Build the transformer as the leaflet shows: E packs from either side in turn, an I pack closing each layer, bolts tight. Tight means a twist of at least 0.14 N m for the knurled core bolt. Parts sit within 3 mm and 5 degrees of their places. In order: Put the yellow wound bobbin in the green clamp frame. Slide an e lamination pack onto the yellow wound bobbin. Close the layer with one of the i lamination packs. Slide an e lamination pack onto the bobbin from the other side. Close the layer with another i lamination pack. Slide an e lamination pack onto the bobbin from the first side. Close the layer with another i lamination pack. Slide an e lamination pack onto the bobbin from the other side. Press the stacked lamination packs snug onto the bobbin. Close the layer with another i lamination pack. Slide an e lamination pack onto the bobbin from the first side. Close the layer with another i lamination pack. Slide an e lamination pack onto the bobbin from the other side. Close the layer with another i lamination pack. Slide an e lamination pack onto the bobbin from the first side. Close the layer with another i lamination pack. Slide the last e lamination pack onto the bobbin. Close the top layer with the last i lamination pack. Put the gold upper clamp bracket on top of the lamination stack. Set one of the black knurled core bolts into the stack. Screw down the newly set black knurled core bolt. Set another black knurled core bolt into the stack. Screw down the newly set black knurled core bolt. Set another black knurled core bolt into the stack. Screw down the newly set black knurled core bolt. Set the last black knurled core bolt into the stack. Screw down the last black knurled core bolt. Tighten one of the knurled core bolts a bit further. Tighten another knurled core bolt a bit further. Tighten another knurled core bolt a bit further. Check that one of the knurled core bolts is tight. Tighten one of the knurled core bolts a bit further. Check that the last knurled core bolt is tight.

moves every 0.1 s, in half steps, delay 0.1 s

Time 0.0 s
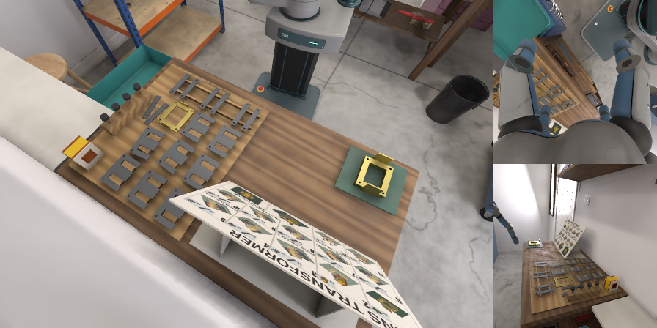C565 R481587434500600500593500463160t500407658i593500658m500593658r407500658e518531491

hold
R500494500e500494500
R500480500e500480500
R500464500e498464501
R500452500e493456504
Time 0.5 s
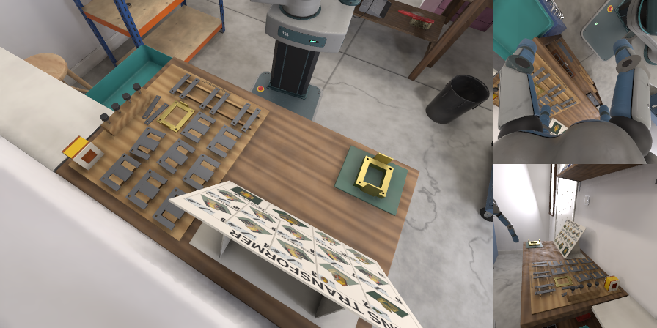C565 R481584434500600500593500463160t500407658i593500658m500593658r407500658e518529491

R500450500e493454504
R501456502e503456498
R500472500e509468495
hold
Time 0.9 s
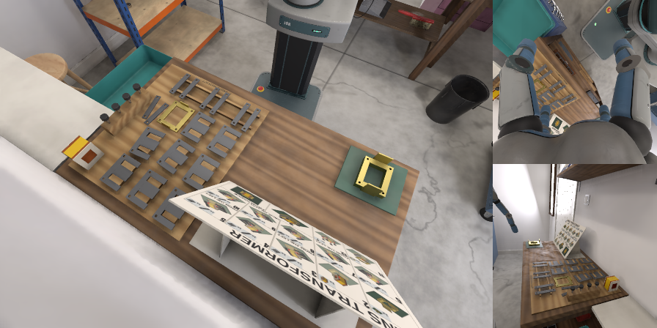C565 R481574434500600500593500463160t500407658i593500658m500593658r407500658e518519491

R500498500
R500500500
hold
hold
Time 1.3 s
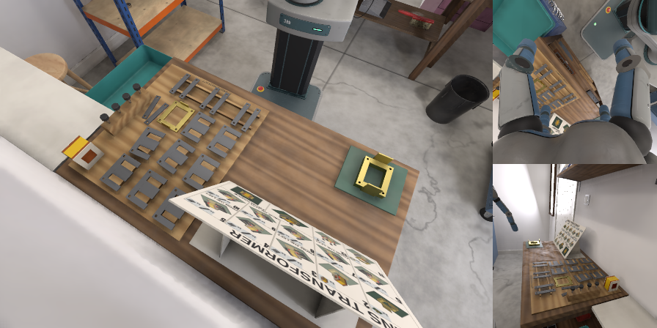C565 R481574434500600500593500463160t500407658i593500658m500593658r407500658e518517491

B500500498
B500500491
B501500478
B502500464
R498500501 B502500452
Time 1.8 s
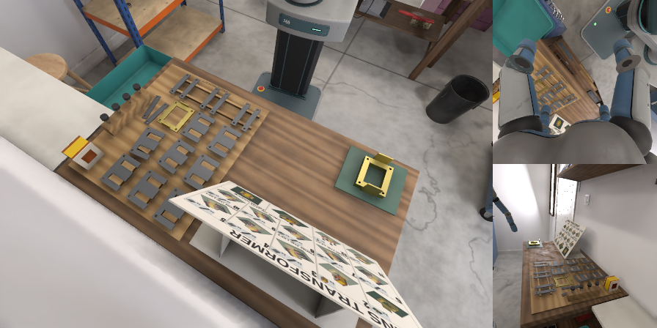C565 R480574436500600500592500461160t500407658i593500658m500593658r407500658e518517492

B502500443
R500500503 B503500435
B503500430
B503500428
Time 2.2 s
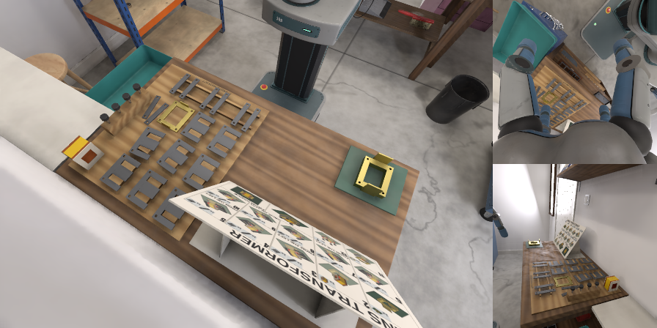C565 R469574452500600500582500443160t500407658i593500658m500593658r407500658e518517500

B503500428
B503500430
B503500435
B503500443
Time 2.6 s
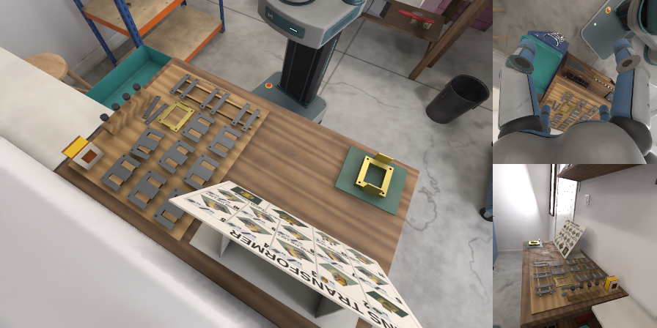C565 R463574469500600500570500428160t500407658i593500658m500593658r407500658e520517506

B502500453
B502500464
B501500477
B501500491
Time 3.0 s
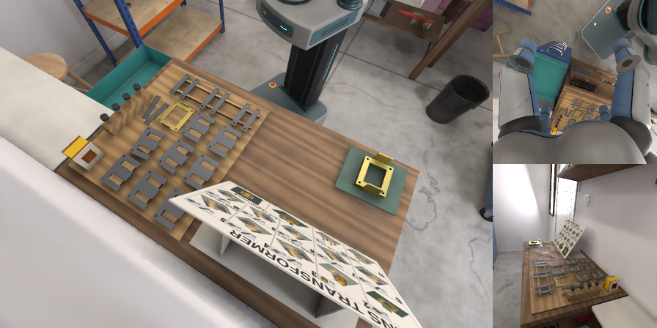C565 R460574483500600500558500419160t500407658i593500658m500593658r407500658e522517510

R501498498 B505500508
B515500526
R498502495 B525501543
R497502494 B532502555
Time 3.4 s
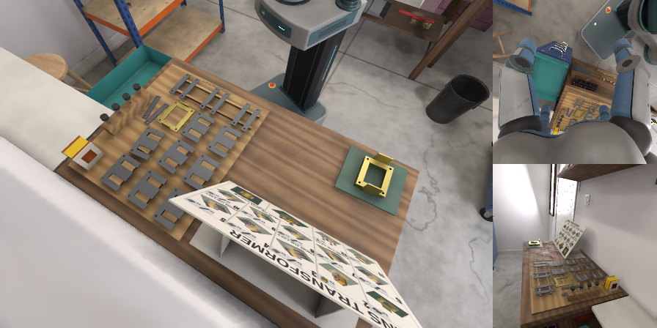C565 R458573480500600500559500420160t500407658i593500658m500593658r407500658e519517508

B536502560
B536502558
B532502551
B524501539
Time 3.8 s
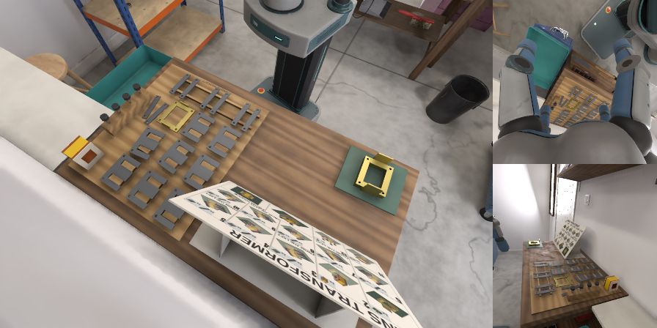C565 R448574449500600500574500433160t500407658i593500658m500593658r407500658e501517487

B514500521
hold
hold
R500500503
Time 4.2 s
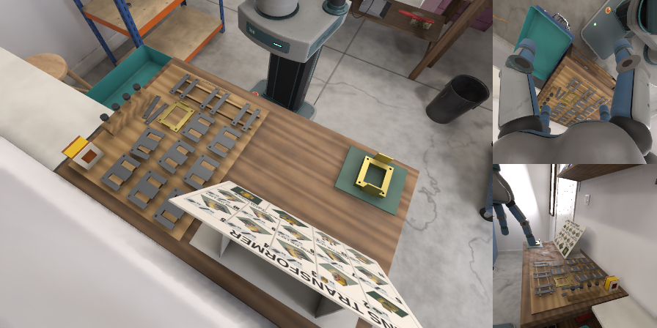C565 R447574440500600500578500437160t500407658i593500658m500593658r407500658e499517483

hold
hold
hold
E501505
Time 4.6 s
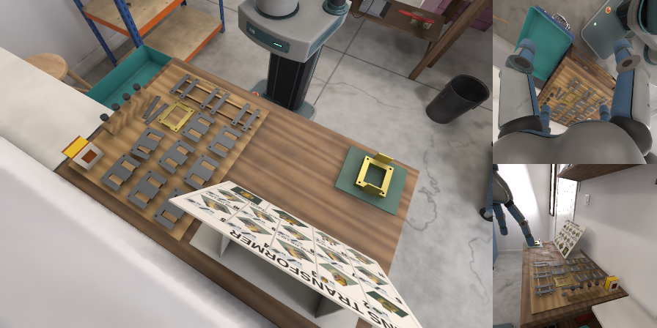C565 R447574440500600500578500437160t500407658i593500658m500593658r407500658e499517483

E502519
E504532
E504532
hold
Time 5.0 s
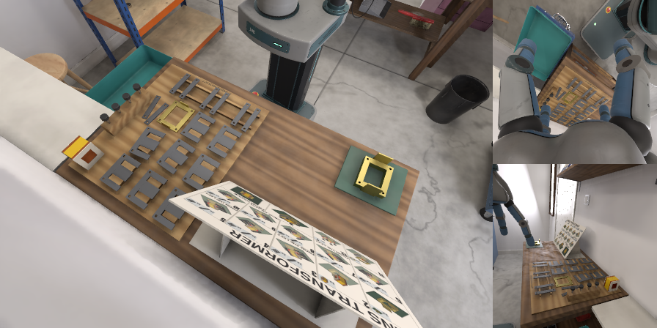C565 R447574440500600500578500437160t500407658i593500658m500593658r407500658e499517483

hold
hold
hold
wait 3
B505500504
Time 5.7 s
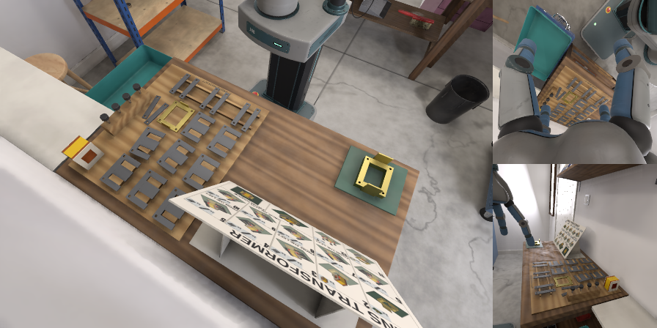C565 R447574440500600500578500437160t500407658i593500658m500593658r407500658e499517483

B517500517
B531501533
R497502492 B540502543
B539502541
